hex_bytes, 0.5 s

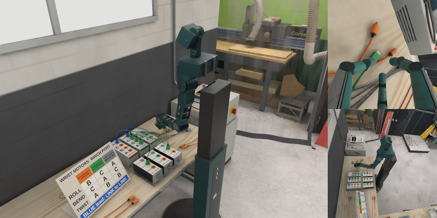R 2 1190 1842, 44 70 57, 90 -36 -25, 39, tips 0 -28 152, 24 14 152, -24 14 153. Base. Camera 1252, -1 48 88, 100 2 0

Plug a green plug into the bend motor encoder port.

8707E68FE8A686175BBC2800800800800800800800800800800800800
